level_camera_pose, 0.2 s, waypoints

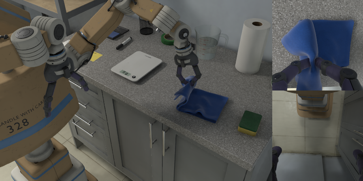R -242 559 647, 0 100 0, 65 0 76, 126, tips 0 -74 146, 0 74 147. L 182 713 895, 24 97 -6, 86 -24 -46, 3, tips 0 2 145, 0 -17 144. Camera 1726, -4 64 77, 100 6 0
R439640412500600500565500576126t500500500i500500500 L546678474524597494586476454003t500500500i500500500

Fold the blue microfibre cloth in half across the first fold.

L546678474524597494586476454000t500472480i500540475
